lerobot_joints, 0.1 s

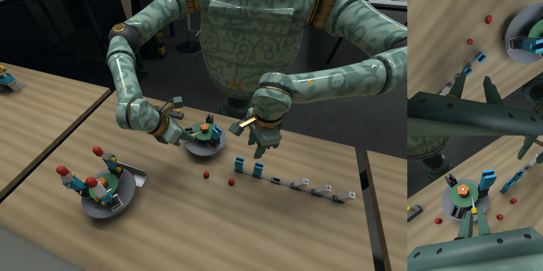R joints 86 23 -93 64 -88 101 35, 487 -75 126, -44 45 -78, 53 83 17, 12. L joints 98 32 -100 99 120 -97 38, 475 134 146, 0 0 -100, -85 -53 1, 40. Torso joints 365. Base. Camera 825 109 615, -58 -23 -79, -35 94 -2
{"right_j1.pos": 85.6, "right_j2.pos": 22.9, "right_j3.pos": -92.6, "right_j4.pos": 64.4, "right_j5.pos": -87.9, "right_j6.pos": 101.2, "right_j7.pos": 34.6, "right_grip.pos": 11, "left_j1.pos": 97.8, "left_j2.pos": 32.3, "left_j3.pos": -100.1, "left_j4.pos": 99.0, "left_j5.pos": 120.1, "left_j6.pos": -96.9, "left_j7.pos": 38.0, "left_grip.pos": 36, "t1.pos": 364.9, "forward.pos": 0.0, "left.pos": 0.0, "turn_left.pos": 0.0}

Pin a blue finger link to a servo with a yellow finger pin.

{"right_j1.pos": 83.9, "right_j2.pos": 10.6, "right_j3.pos": -96.1, "right_j4.pos": 42.5, "right_j5.pos": -86.1, "right_j6.pos": 111.1, "right_j7.pos": 18.1, "right_grip.pos": 0, "left_j1.pos": 93.2, "left_j2.pos": 34.7, "left_j3.pos": -97.3, "left_j4.pos": 98.6, "left_j5.pos": 116.5, "left_j6.pos": -97.8, "left_j7.pos": 18.5, "left_grip.pos": 36, "t1.pos": 364.9, "forward.pos": 0.0, "left.pos": -0.1, "turn_left.pos": 0.0}
